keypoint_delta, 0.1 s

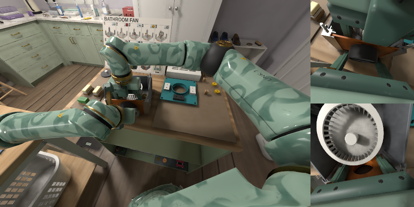R -113 350 296, 0 100 -5, 100 0 -6, 80. L -117 357 250, 4 77 64, 100 1 -7, 77. Base. Head -17 50. Camera 1263, 0 77 64, 100 0 0

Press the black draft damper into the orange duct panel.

R500500499 L501500503490499502509499500 B500500500
